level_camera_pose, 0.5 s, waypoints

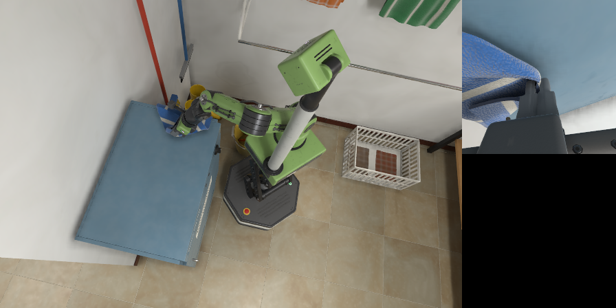R -170 1131 542, -53 85 -2, -25 -18 -95, 4. Camera 2282, 6 93 37, 100 -6 0
R457783386447585498475482405004

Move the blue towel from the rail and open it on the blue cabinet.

R458783386448585498475482405000
